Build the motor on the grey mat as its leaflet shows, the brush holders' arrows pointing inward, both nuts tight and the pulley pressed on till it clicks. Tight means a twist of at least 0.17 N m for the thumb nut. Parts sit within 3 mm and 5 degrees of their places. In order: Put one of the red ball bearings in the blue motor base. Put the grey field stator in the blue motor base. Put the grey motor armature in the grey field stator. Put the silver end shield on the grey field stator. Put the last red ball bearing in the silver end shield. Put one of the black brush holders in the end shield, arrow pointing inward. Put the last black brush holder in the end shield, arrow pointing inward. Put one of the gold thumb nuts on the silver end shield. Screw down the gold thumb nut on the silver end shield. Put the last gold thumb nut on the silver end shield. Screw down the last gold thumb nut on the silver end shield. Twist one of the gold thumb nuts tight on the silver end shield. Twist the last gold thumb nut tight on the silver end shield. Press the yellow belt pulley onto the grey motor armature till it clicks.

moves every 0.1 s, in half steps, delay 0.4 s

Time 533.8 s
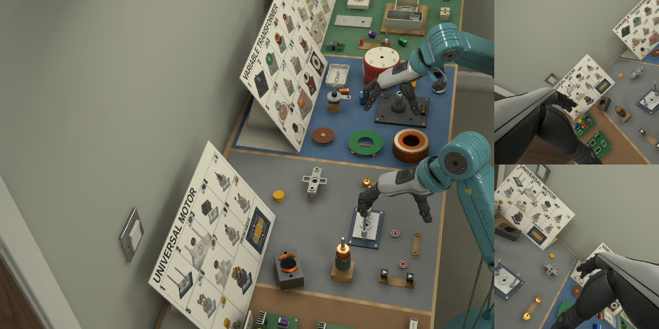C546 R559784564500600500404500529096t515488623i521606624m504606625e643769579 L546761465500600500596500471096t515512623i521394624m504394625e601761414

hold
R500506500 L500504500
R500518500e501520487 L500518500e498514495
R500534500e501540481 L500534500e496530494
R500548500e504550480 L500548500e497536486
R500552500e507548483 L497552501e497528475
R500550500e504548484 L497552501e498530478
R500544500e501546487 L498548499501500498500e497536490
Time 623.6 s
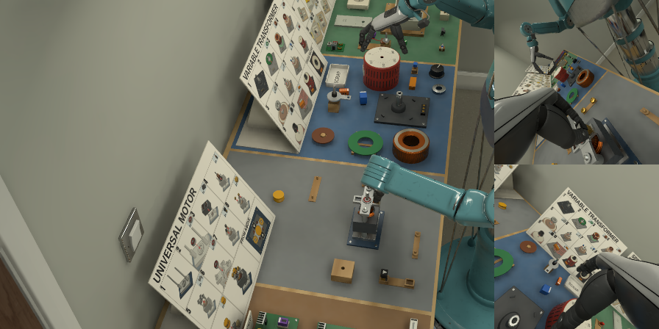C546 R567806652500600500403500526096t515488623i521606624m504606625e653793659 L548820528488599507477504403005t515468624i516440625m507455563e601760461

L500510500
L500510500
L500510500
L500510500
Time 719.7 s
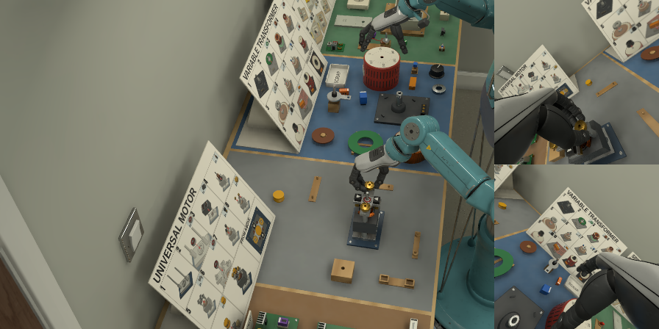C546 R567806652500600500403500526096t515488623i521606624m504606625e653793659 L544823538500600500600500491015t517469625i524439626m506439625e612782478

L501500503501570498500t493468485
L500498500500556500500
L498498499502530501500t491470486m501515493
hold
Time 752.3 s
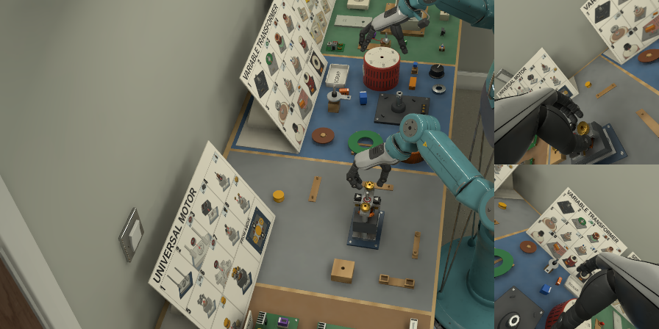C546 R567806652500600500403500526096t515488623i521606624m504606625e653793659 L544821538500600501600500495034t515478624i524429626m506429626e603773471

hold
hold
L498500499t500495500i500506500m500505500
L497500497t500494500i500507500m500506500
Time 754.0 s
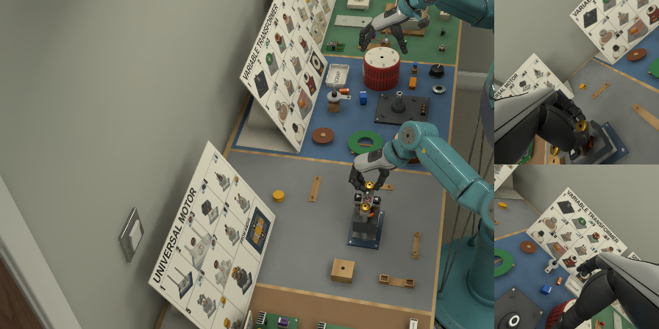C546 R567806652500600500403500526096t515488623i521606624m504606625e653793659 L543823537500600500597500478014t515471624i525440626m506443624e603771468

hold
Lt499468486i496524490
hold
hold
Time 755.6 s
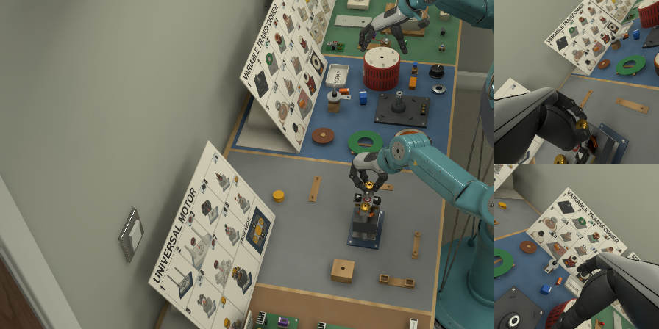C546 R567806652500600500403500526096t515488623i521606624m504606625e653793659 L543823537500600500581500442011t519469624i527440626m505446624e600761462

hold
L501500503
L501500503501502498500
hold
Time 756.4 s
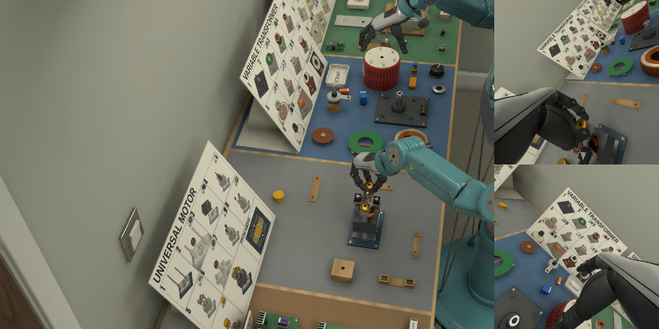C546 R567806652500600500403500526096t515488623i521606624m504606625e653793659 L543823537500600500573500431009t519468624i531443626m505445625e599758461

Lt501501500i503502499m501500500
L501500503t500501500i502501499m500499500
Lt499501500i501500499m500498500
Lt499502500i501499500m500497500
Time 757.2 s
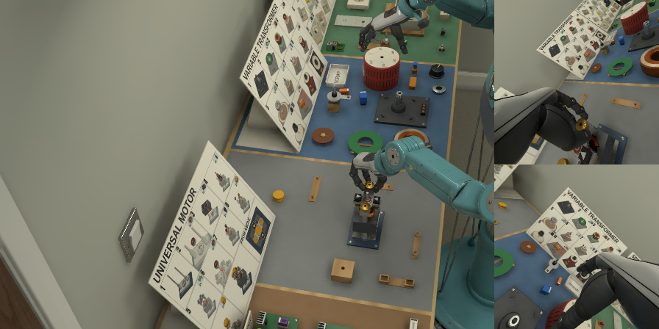C546 R567806652500600500403500526096t515488623i521606624m504606625e653793659 L543823537500600500572500431014t519471624i532440626m505444624e599758461

Lt499502500i497496500m501496500
Li498500500m500501501
L500496500i498500500
L495476502
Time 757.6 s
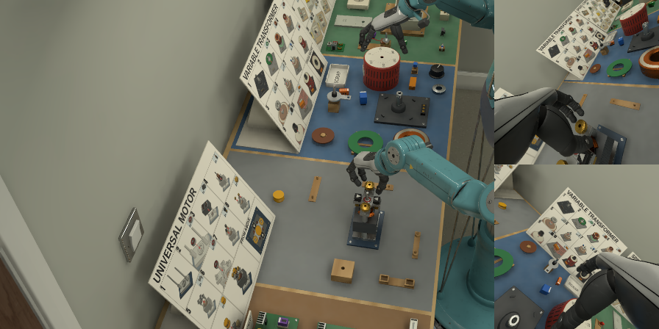C546 R567806652500600500403500526096t515488623i521606624m504606625e653793659 L544823538500600500572500431042t516483624i527425625m506425625e599758461

L485454505500496500500
L454454518500488500500
L421468530500480500500
L400486539500474500500e446536569
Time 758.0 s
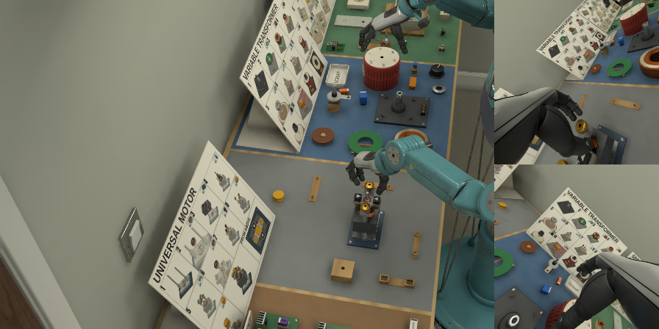C546 R567806652500600500403500526096t515488623i521606624m504606625e653793659 L544822538501600500572500431044t516483624i524424625m506424626e599758461

L397500542499472502500e444534581
L396512544499474502500
L397520542499474502500
L397526540499474502500
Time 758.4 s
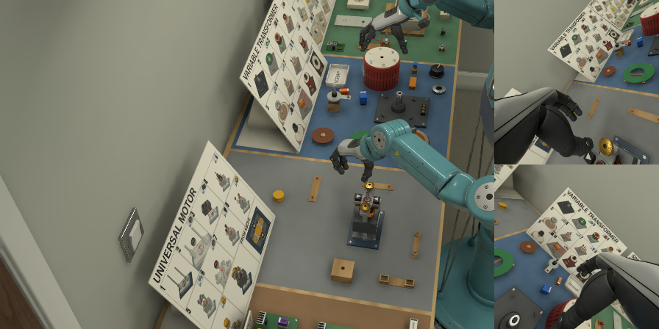C546 R567806652500600500403500526096t515488623i521606624m504606625e653793659 L532814542501600500579500439044t516483624i524424625m506424626e593760465

L399530541499474502500
L403536538499474502500
L410540535499476502500
L433542527499482502500
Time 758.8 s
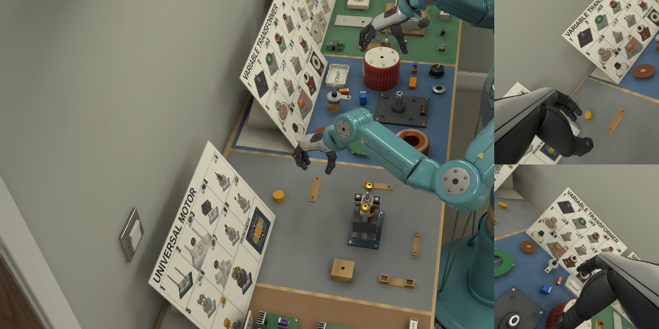C546 R567806652500600500403500526096t515488623i521606624m504606625e653792659 L510817551501600500589499455044t516483624i524424625m506424626e582766484

L458538518498490504500
L481524505
L496510500499498502500
hold
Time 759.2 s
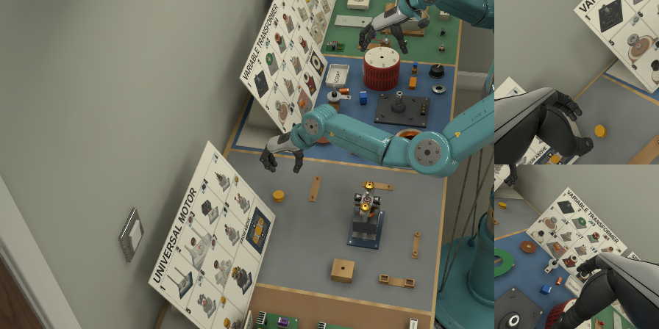C546 R567806652500600500403500526096t515488623i521606624m504606625e653792659 L490824559502600500596499471044t516483624i524424625m506424626e572766506

L500502500
hold
R500498500
Re496506500 L500506500e503510499
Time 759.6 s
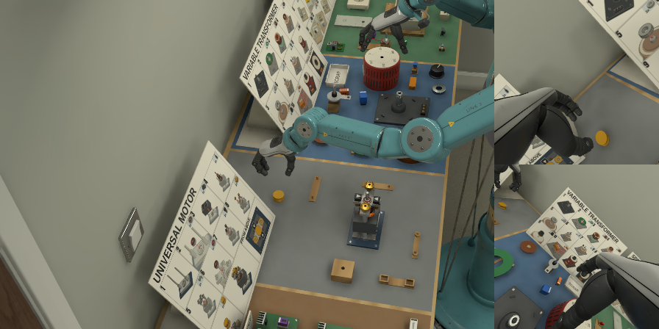C546 R567806652500600500403500526096t515488623i521606624m504606625e653792659 L487828560501600500597499475044t516483624i524424625m506424626e570765516

Re490514503 L500514500e505526504
Re485520505 L500524500e509540506
Re481526505 L500530500e508546507
Re477530504 L500534500e508550507
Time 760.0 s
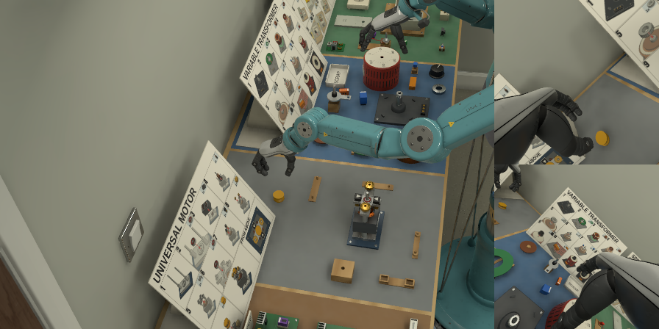C546 R567806652500600500403500526096t515488623i521606624m504606625e653792659 L486828560500600500597500475044t516483624i524424625m506424626e570765516

Re474532505 L500536500e506550507
Re474530505 L498536499e507548505
Re476526505 L498530499e507544505
R500500500e481520503 L500524500e506536507
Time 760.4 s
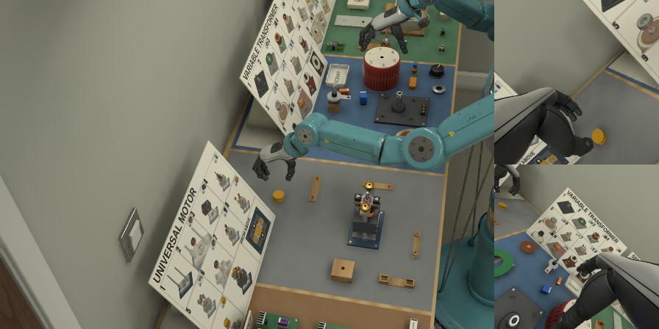C546 R567806652500600500403500526096t515488623i521606624m504606625e650797660 L487834560500600500597499475044t516483624i524424625m506424626e571772517

Re488512502 L500514500e506526507
Le506514507
hold
hold
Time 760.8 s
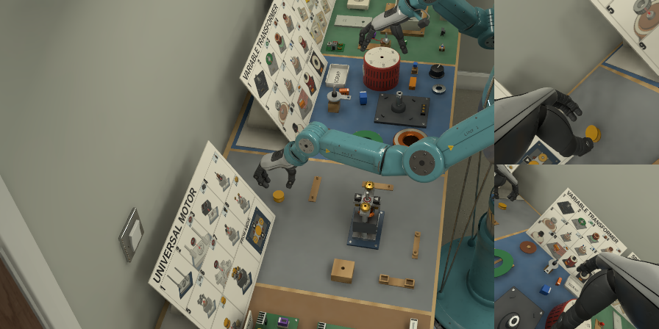C546 R567806652500600500403500526096t515488623i521606624m504606625e645803661 L486841560500600500597500475044t516483624i524424625m506424626e573782518

L500506500
L500524500
L498542499501498503500
L499544497
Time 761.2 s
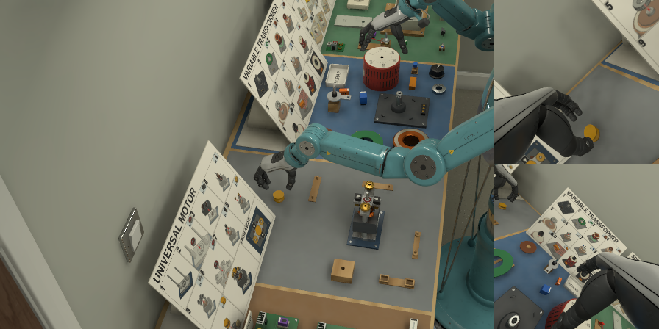C546 R567806652500600500403500526096t515488623i521606624m504606625e643805661 L486842560500600500597500475044t516483624i524424625m506424626e573786520

L501534498
L500516500
hold
L500500500
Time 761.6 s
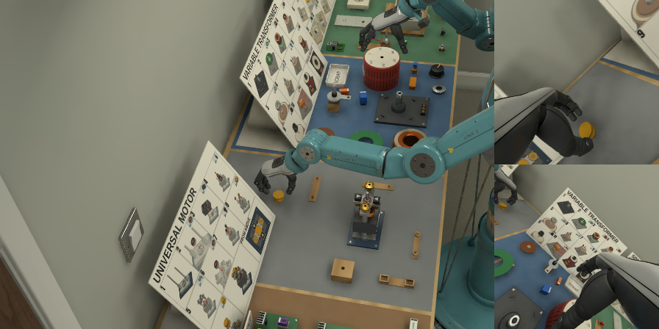C546 R567806652500600500403500526096t515488623i521606624m504606625e643805661 L486848560500600500597500475044t516483624i524424625m506424626e574786521

hold
hold
hold
Lt499495500i500505500m500506499
hold
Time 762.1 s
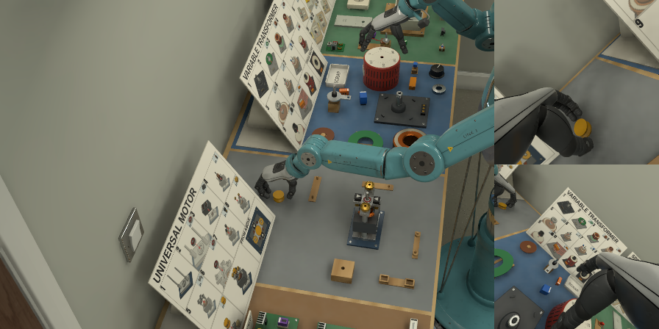C546 R567806652500600500403500526096t515488623i521606624m504606625e643805661 L486851560499600500597501475044t516483624i524424625m506424626e574786523

Lm500505500
Lt500496500i500504500m500504500
Li500504500m500504500
Lt500496500i500504500m500505500
Lt500496500i500504500m500504500
Lt500496500i500504500m500504500
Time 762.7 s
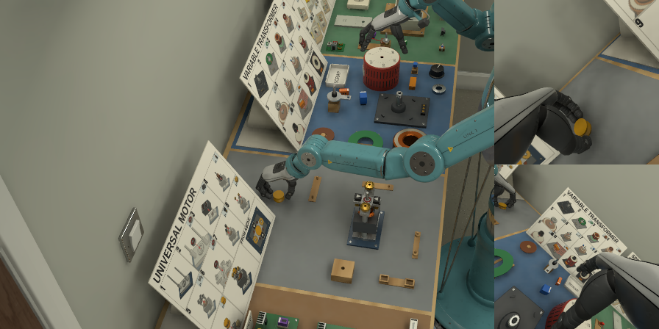C546 R567806652500600500403500526096t515488623i521606624m504606625e643805661 L486851560499600500597501476035t515479624i524428625m506429625e574786523

Lt500501500i500504500m501500500
Li500505500m500499500
L500496500t500494499i499502500m500503499
L500488500t502482495i499505498m499508497
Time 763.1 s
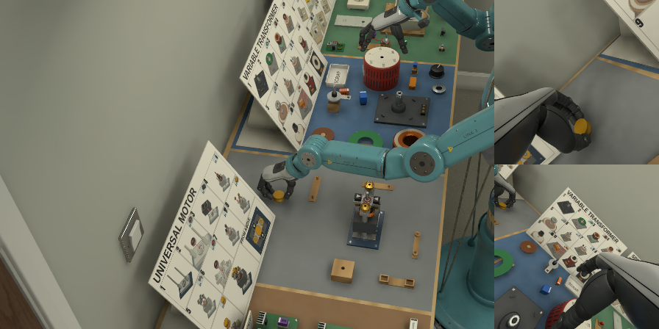C546 R567806652500600500403500526096t515488623i521606624m504606625e643805661 L486851560499600500597501476026t515475624i524433625m506434625e574786523

L503476499t502478494i498506497m500509496
L509466495501502498500t502481495i499507497m500508497
L524452484501506498500i499509498m500509497
L545438473500508500500m499510497
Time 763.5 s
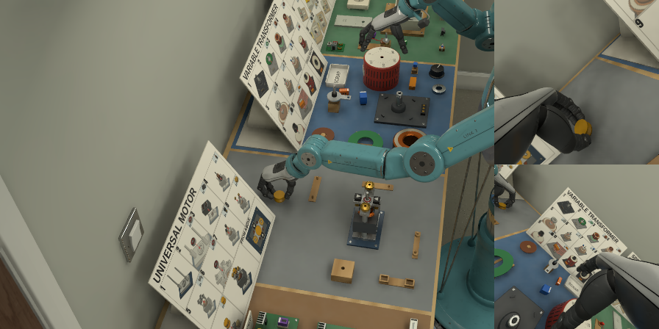C546 R567806652500600500403500526096t515488623i521606624m504606625e643805661 L486851560499600500597501475025t515476624i524436626m506435625e574786523

L564434465500512500500t501482494i498509497m499510496
L571436462498514499500t501479493i498510497m500511496
L576440457499514497500t502476492i498511496m500512495
L578444456501514498500
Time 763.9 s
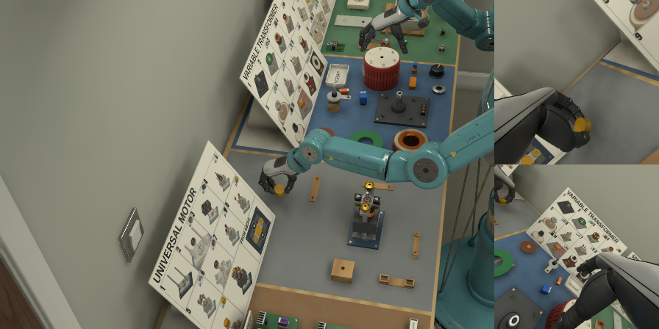C546 R567806652500600500403500526096t515488623i521606624m504606625e643805661 L488843558500600501596501474020t516471624i524436625m506436625e576788517

L581448455501516498500
L583450454499516497500
L583452454499516497500
L583456454501516498500
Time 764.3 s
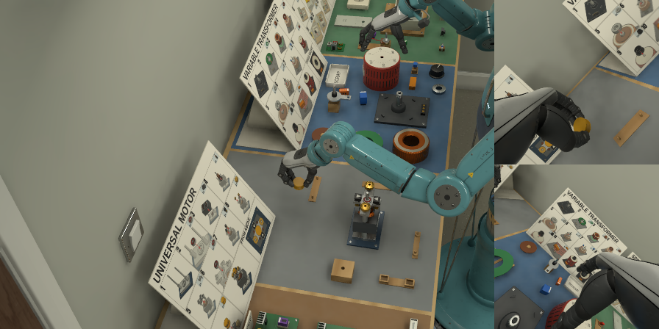C546 R567806652500600500403500526096t515488623i521606624m504606625e644805661 L503830551499600500594501465019t516471624i524437625m506437625e584793500

L584462452501516498500
L584468452499516497500
L574480461499514497500
L553498470501510498500
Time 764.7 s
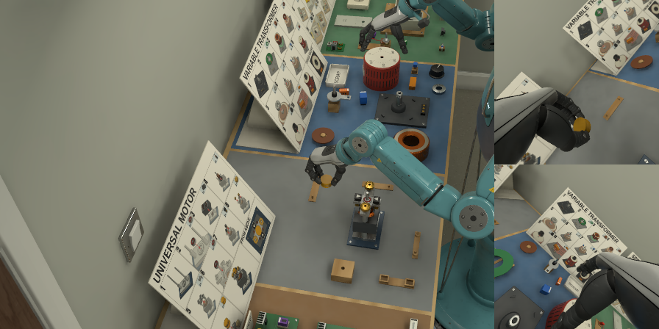C546 R567806652500600500403500526096t515488623i521606624m504606625e644805661 L520819541499600500589501455019t516471624i524437625m506437625e594792484

L531506482501506498500
L514504493
L503502499t500478492m500509497
hold
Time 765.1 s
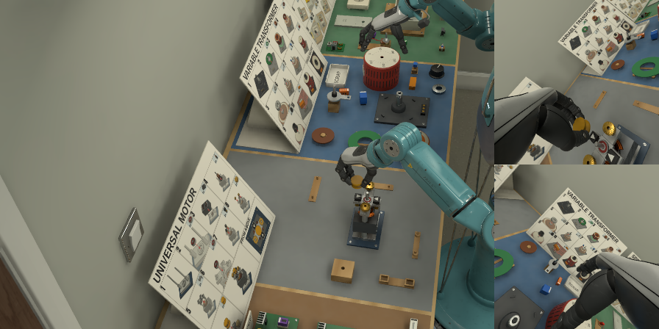C546 R567806652500600500403500526096t515488623i521606624m504606625e644805661 L537812532499600500584501445017t516470624i524438624m506438624e605786468

hold
hold
L500502500499500502500
L501504498498500506500
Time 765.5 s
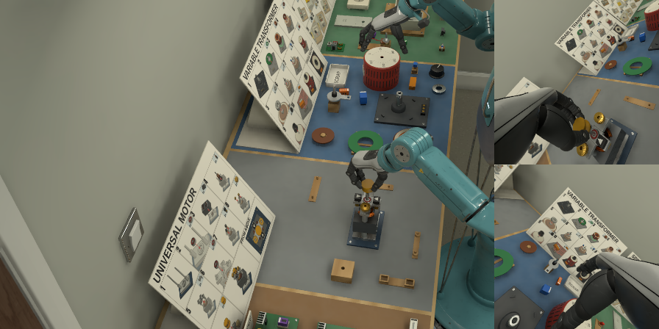C546 R567806652500600500403500526096t515488623i521606624m504606625e644805661 L542813530500600500582500443016t516469624i524438624m506438624e609785465

L503508499498500510500
L503508499497500512500
L503508499496500509500
L503510499498500506500
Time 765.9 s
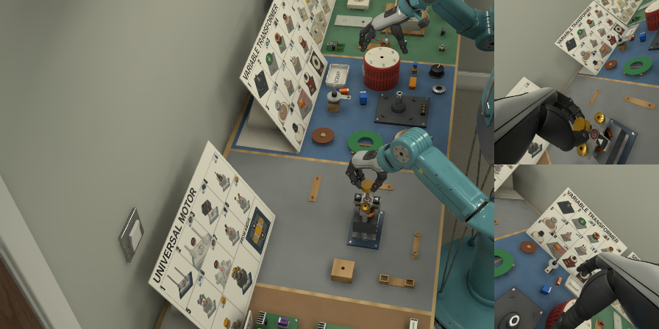C546 R567806652500600500403500526096t515488623i521606624m504606625e643805661 L542813530499600500582501443016t515469624i524438624m507438624e609785465

L501510498498500504500
L500510500
L500512500
L500512500
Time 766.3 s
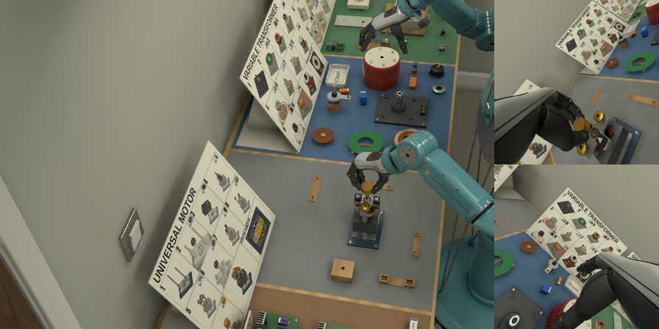C546 R567806652500600500403500526096t515488623i521606624m504606625e643805661 L542815529492600498582505443016t515469624i524438624m507438624e613786465

L500512500
L500510500
L500510500
L500510500
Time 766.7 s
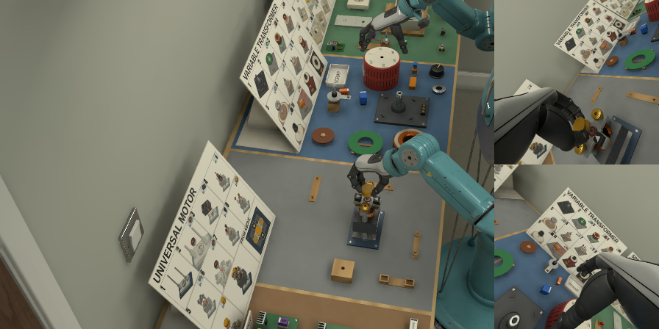C546 R567806652500600500403500526096t515488623i521606624m504606625e643805661 L542817529491600497582506443016t515469624i524438624m507438624e614786465

L500512500
L500512500
L501512498
L501512498
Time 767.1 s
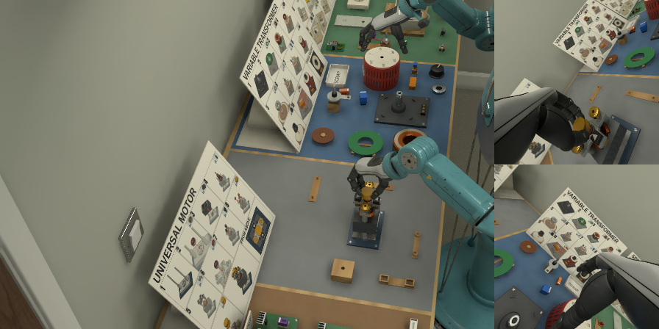C546 R567806652500600500403500526096t515488623i521606624m504606625e643805661 L542820529491600497582506443016t515469624i524438624m507438624e615787465

hold
hold
L501506498
L501502498
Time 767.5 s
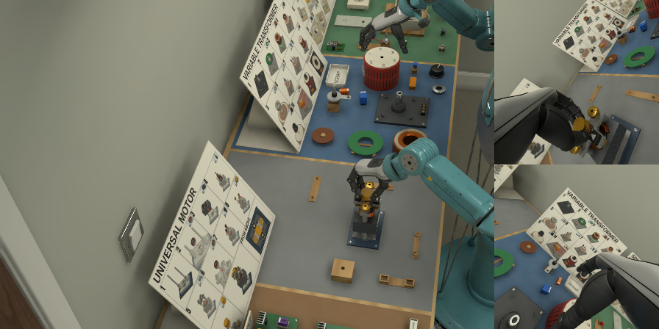C546 R567806652500600500403500526096t515488623i521606624m504606625e644805661 L542820529490599497582507443016t515469624i524438624m507438624e616787465

L500498500
L500494500
hold
L500494500
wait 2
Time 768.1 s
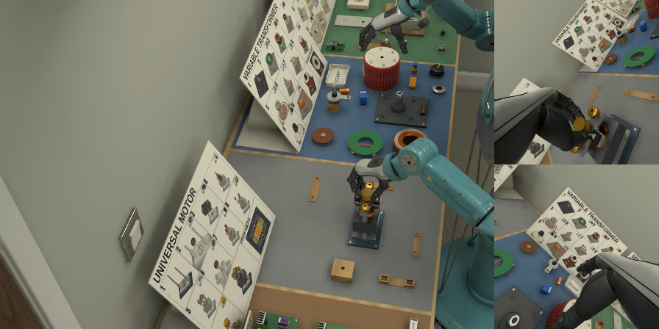C546 R567806652500600500403500526096t515488623i521606624m504606625e643805661 L542820529491600497582506443016t515469624i524438624m507438624e615787465

hold
L500500500
hold
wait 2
Lt501480493i498509498m499509497
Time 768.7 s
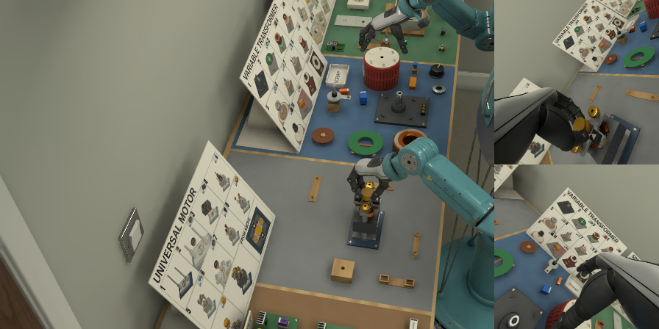C546 R567806652500600500403500526096t515488623i521606624m504606625e643805661 L542820529491600497582506443016t515469624i524438624m507437624e615787465

Lt500491498i499504499m500504499
Lt500501500i500500499m501500500
Lt500501500i500499500m500499500
Lt500501500i500498500m500498500
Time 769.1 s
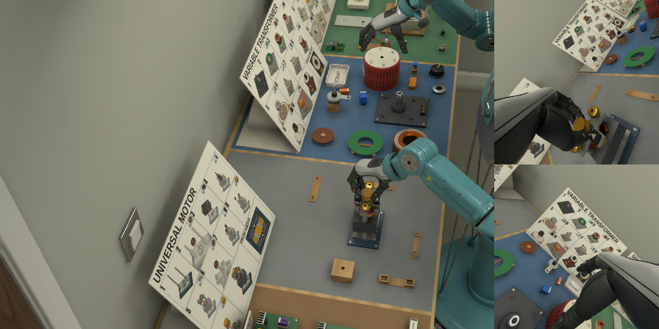C546 R567806652500600500403500526096t515488623i521606624m504606625e643805661 L542820529491600497582506443016t515469624i524438624m507437624e615787465

Lt500501500i500498500m500498500
Lt500503500i500497500m500497500
Lt500510500i500489500m500489500
Lt500515500i500484500m500485500
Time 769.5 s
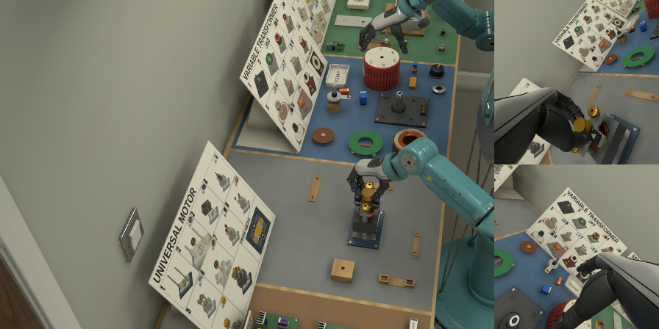C546 R567806652500600500403500526096t515488623i521606624m504606625e643805661 L542820529491600497582506443021t515472624i524436625m507436625e615787465

Lt500512500i500489500m500489500
Lt500506500
hold
hold
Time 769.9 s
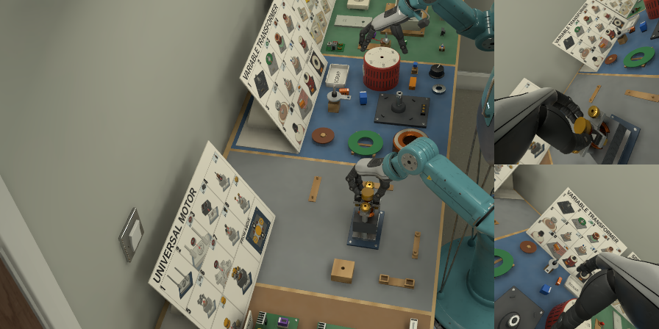C546 R567806652500600500403500526096t515488623i521606624m504606625e643805661 L542820529491600497582506443035t515478624i524428625m507428625e615787465

L500486500
L500464500
L500442494
L499428482
L496426466
